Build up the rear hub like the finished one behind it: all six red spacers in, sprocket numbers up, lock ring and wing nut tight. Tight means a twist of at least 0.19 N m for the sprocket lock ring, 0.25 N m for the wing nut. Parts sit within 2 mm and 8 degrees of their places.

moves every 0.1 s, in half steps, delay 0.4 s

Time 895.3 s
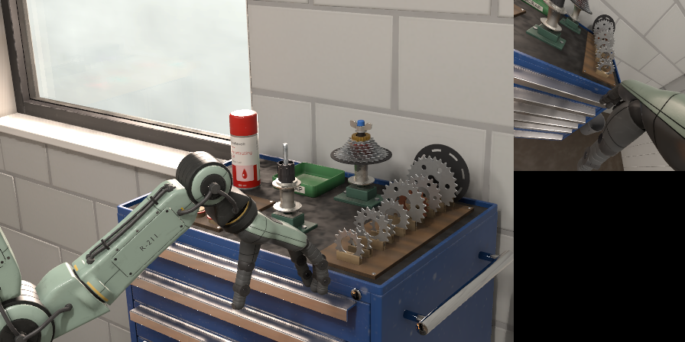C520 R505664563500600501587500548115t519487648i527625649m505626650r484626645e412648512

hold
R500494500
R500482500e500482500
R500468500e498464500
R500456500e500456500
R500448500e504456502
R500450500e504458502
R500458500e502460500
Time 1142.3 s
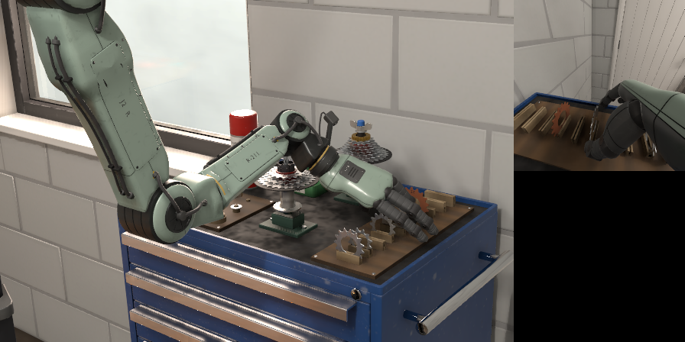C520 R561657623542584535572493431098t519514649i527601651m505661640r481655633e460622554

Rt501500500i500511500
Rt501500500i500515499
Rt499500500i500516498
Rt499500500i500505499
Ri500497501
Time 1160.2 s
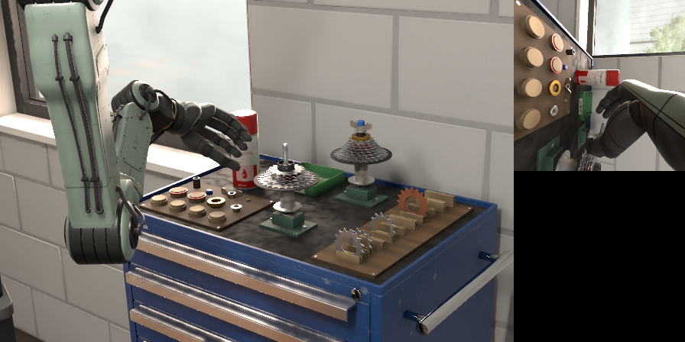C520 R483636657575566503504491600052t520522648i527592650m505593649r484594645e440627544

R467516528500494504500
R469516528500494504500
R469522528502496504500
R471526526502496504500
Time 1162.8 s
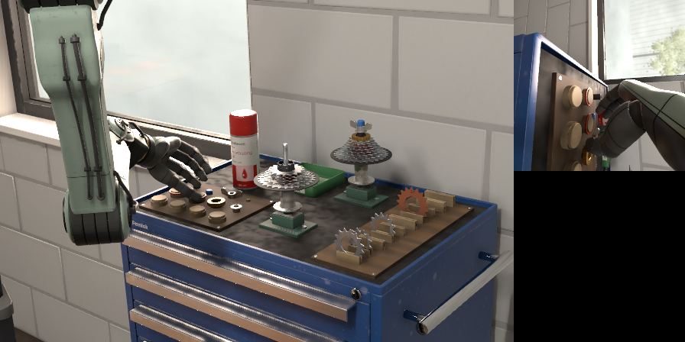C520 R460660677569571511495489599054t520519649i527592650m505592649r484594645e436624556

hold
hold
hold
R500502500
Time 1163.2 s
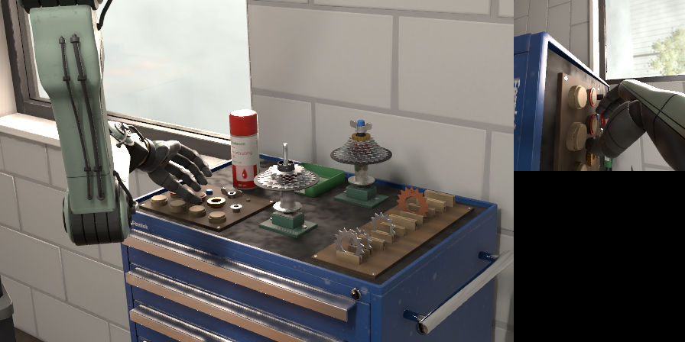C520 R460662677569571511495489599054t520519649i527592650m505592649r484594645e436624556

R500504500
R500504500
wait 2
Rt500503500i500497500m500498500r500498500
Rt500505500i500495500m500495500r500495500
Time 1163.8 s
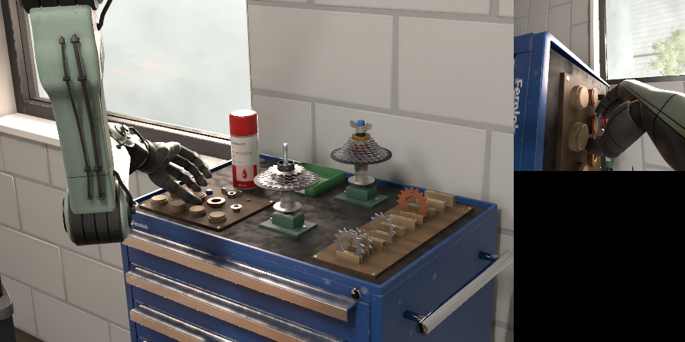C520 R460663678569571511495489599054t519519648i527592650m505592649r484594645e436624556

Rt501505500i500495500r500492500
Rt501504500i500495500m500496500r500496500
Rt501504500i500495500m500496500r500496500
Rm500496500r500497500
Rt500504500
Rt501502499m500501500r500496500
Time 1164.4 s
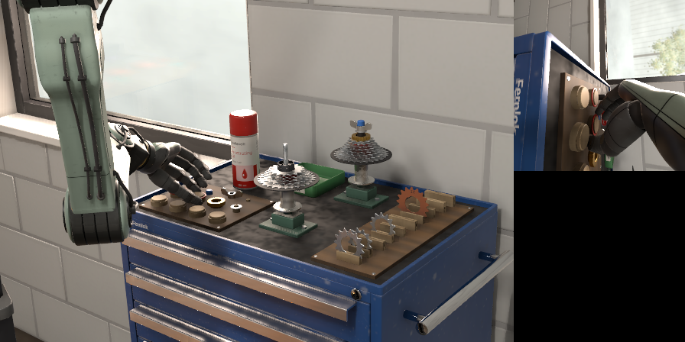C520 R460663678569571511495489599044t519524649i527587650m505587649r484587645e436624556

Rt501506499i500496499m500501500r500496500
Rt501503499i500497499
Rt500503500i500497499m500499500r500497500
hold
hold
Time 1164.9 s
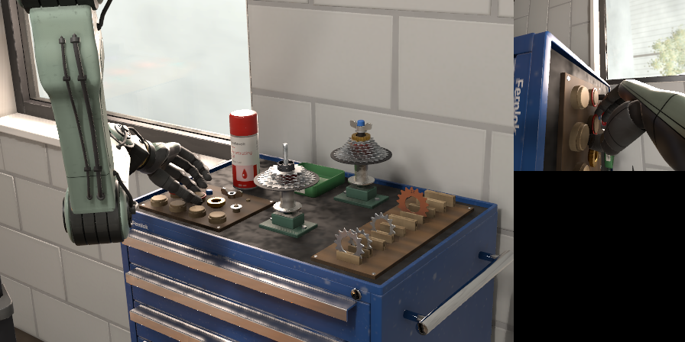C520 R460663678569571511495489599039t519526648i527584650m505584649r484582645e436624556

Ri500497500
hold
R500498500
R500492498
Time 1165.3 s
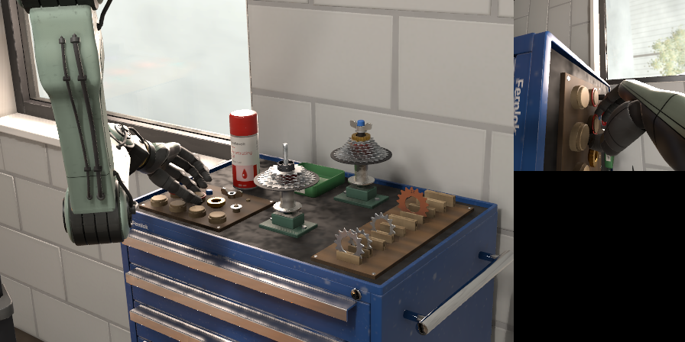C520 R460663678569571511495489599038t519526648i527584650m505584649r484579645e436624556

R502488498
R502486500
R500484500
R500480500
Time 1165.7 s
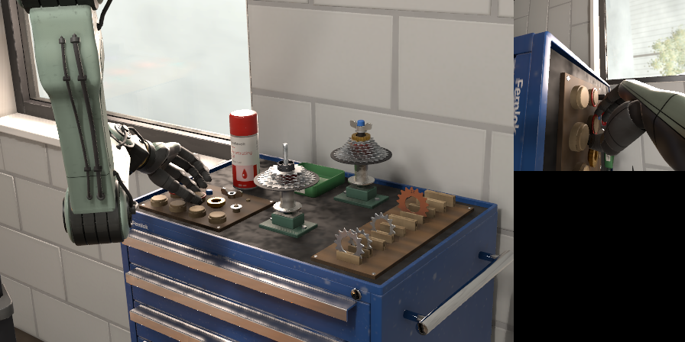C520 R460662678569571511495489599038t519526649i527584650m505584649r484578645e436624556

R500472500
R500458502
R498446500
R498438500
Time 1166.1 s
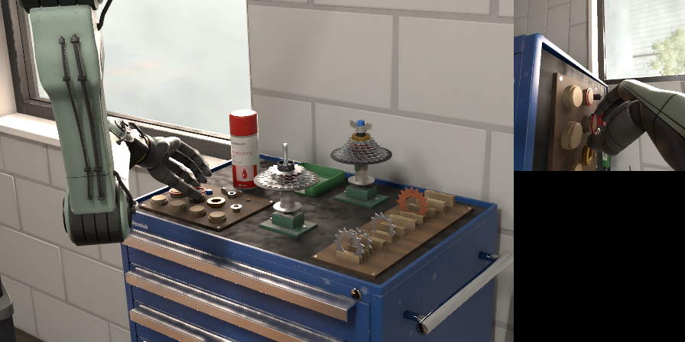C520 R460659677569571511495489599038t519526649i527584650m505584649r484578645e436624556

R500436500
R506436499
R513438494
R526446483t501504499i500496499m500499500
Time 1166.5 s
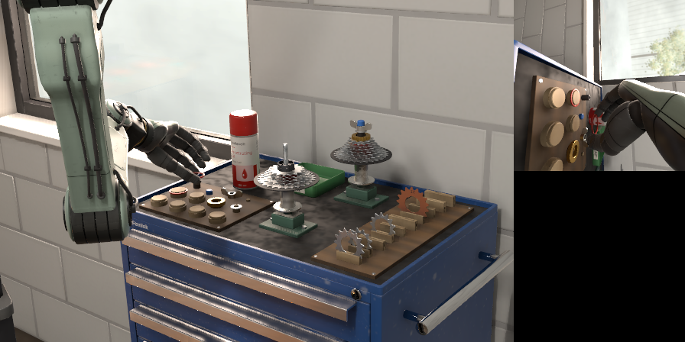C520 R460649677569571511495489599038t519526649i527584650m505584649r484578645e436624557

R537456472
R544464467
R546468464t501504500
R546472464
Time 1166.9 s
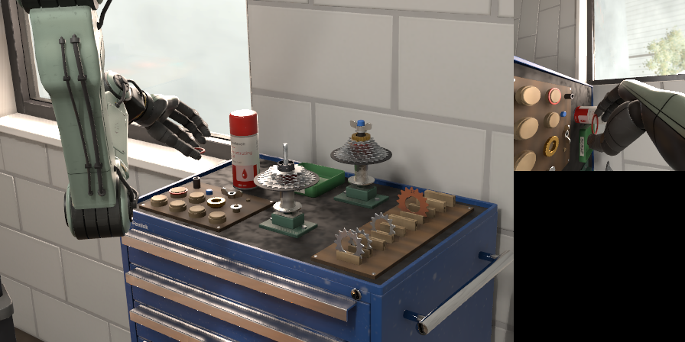C520 R463634676569571511495489599038t519526648i527584650m505583649r484578645e436623559

R546472464t501505500
R548470466
R550470466t501504499
R551470468
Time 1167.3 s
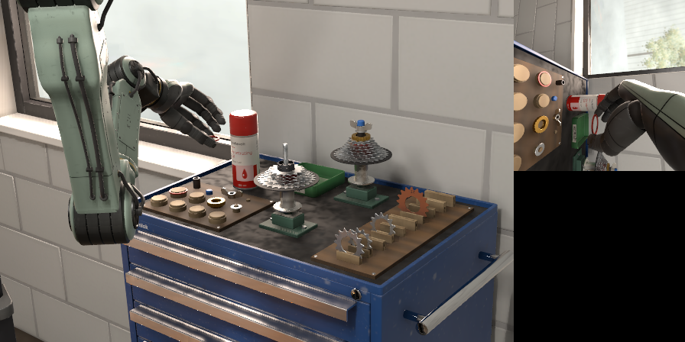C520 R472627669569571512495489599038t519526648i527584650m505583649r484578645e438624555

R549470468t501505499i500495499
R546472464
R548476462
R550484462t501504500i500496500
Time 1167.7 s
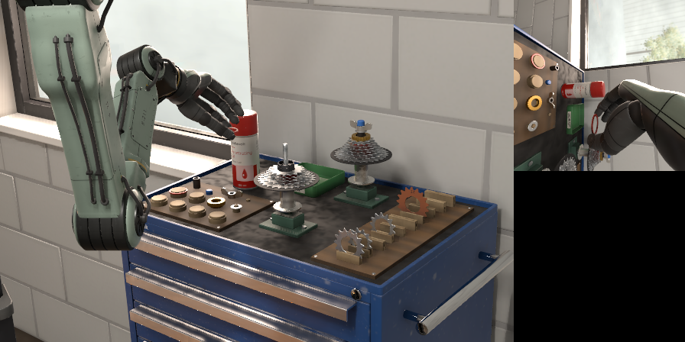C520 R482620661569571512495489599038t519527649i527584650m505583649r484578645e441625552

R552494462
R552502464
R552508464
R552514464500502498500
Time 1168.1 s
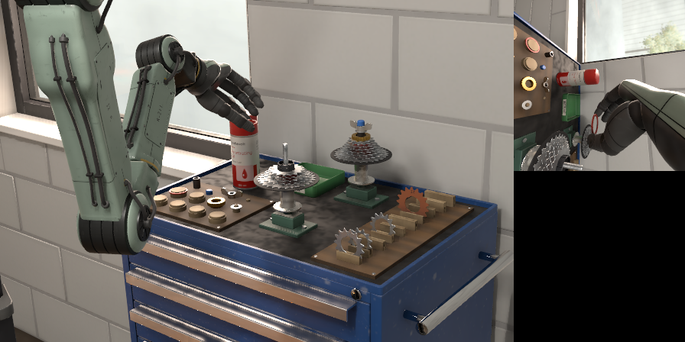C520 R493615653569571512495489599037t519527648i527584650m505583649r484578645e443625549

R547522468
R530540478
R515552488
R505554495
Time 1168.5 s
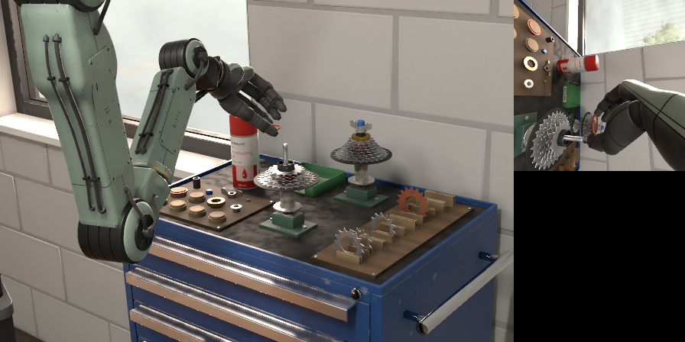C520 R505616644569571511495489599038t519527649i528584651m505583649r484578645e445626544

R500544498
R498532500
R500522500
R500512500
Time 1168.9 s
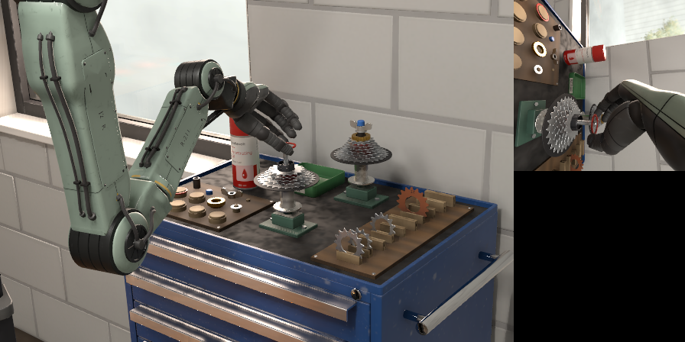C520 R511626640570571511496489599038t519527649i528584651m505583649r484578645e443627536

hold
hold
hold
hold
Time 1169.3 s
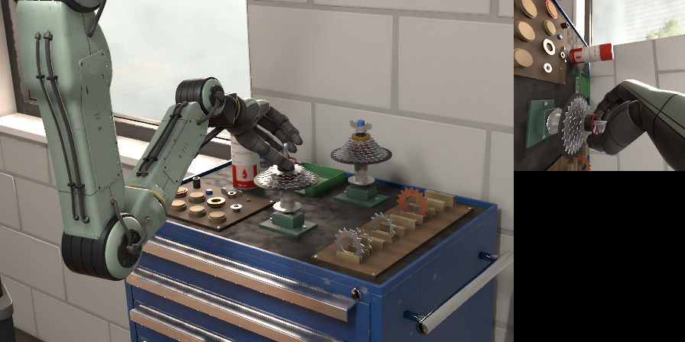C520 R511632640570571511496489599038t519527649i528584651m505583649r484578645e442628533

R500500502
hold
R500500502
R500500504
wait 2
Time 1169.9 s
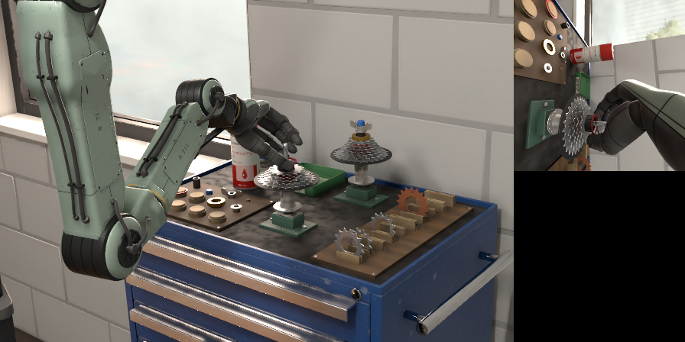C520 R510631640570571511496489599038t519527649i528584651m505583649r484578645e442628533

hold
hold
R498502498
hold
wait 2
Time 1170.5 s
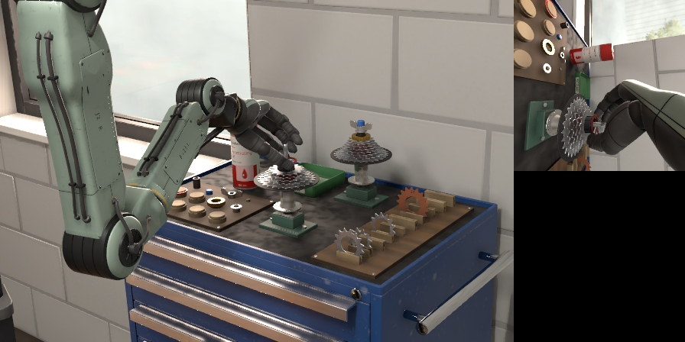C520 R511631641570571511496489599038t519527649i528584651m505583649r484578645e442628534

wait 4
R500502500
R500504500
R500504500
R500502500
R500502500
hold
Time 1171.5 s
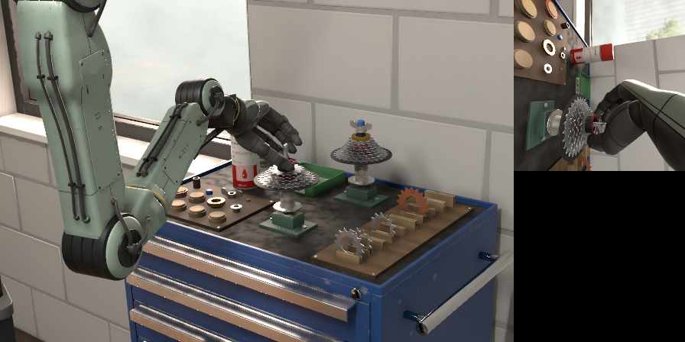C520 R510632640570571511496489599038t519527649i528584651m505583649r484578645e442628533

hold
hold
Rt501503499i499497499
Rt500501500i500499500
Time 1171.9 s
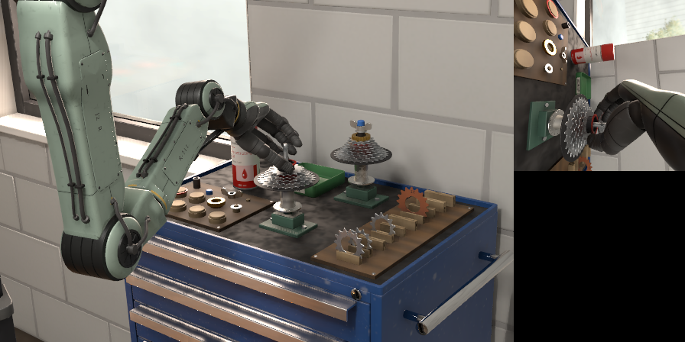C520 R510633640570571511496489599038t519527649i528584651m505583649r484578645e442628533

Rt500499500i500501500
Rm500501500r500501500
Rt500499500i500501500m500502500r500502500
Rt500499500i500501500m500502500r500502500
Rt500496500i500504500m500504500r500504500
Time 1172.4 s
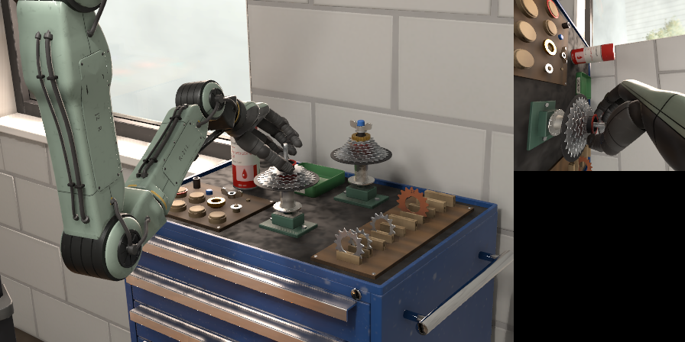C520 R510633640570571511496489599039t519526649i527584651m505583649r484578645e442628533

Rt500494500i500508500m500507500r500510500
Rm500507501r500512500
hold
Rm500502500
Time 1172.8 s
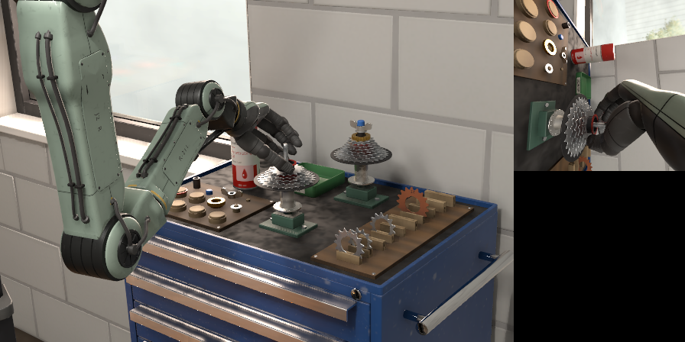C520 R510633640570571511496489599042t519525649i527586651m505585649r484580645e442628533

hold
hold
Rt500501500i500499499
hold
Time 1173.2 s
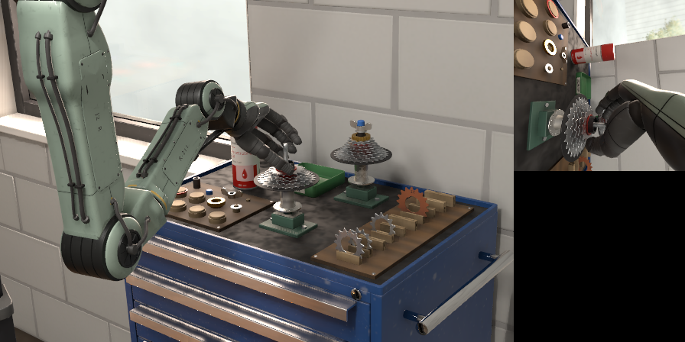C520 R510633640570571511496489599054t519519649i528593651m505592650r484592645e442628533

hold
R500498500
R500488498
R500478498
R500468500
R500458502
R498458502
R498462502
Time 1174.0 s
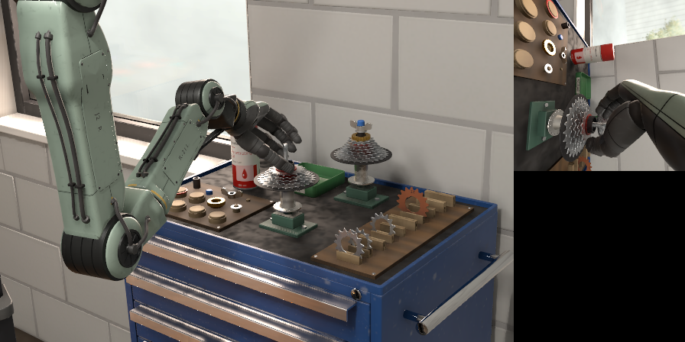C520 R510631640570571511496489599054t519520649i528592650m505593650r484593645e442628534

R500472500
R502482500
R500492500
hold
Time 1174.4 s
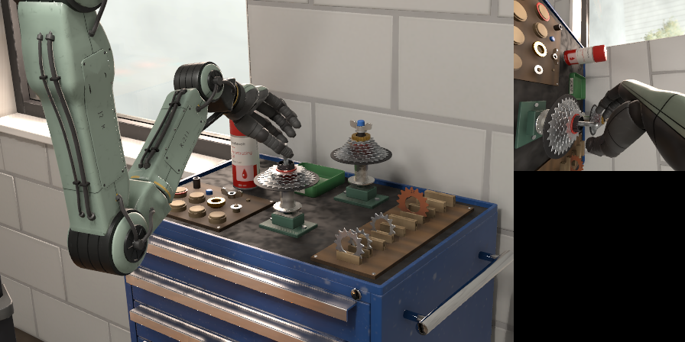C520 R510622640570571511496489599054t519520649i528592650m505593650r484593645e444627538

hold
Ri500503500m500505500r500505500
Ri500516500m500515501r500516501
Rm500517502r500516500
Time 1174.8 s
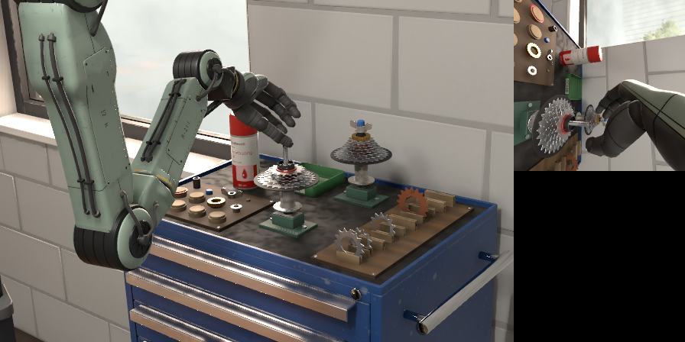C520 R510619641570571511496489599054t519520649i528592650m505593650r484593645e445627540

Ri500512500m501517501r499517499
Ri500507500m500517499r499517498
Rm500517498r498517497
Rm500517497r499516496
